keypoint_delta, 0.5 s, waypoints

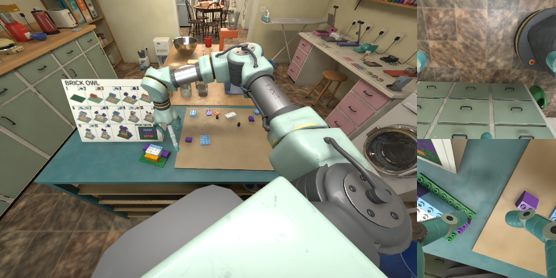R -168 469 427, 0 100 0, 99 0 -12, 104, tips 0 -34 147, 29 17 147, -98 57 126. L -538 340 -20, 0 100 0, 85 0 53, 142, tips 0 82 147, 71 -41 147, -71 -41 147. Base. Head -32 50. Camera 1434, 0 77 64, 100 0 0

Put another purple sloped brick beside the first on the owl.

R561508518526500552477501447t500500500i500500500m500499500 L500500500 B500500500 E500500
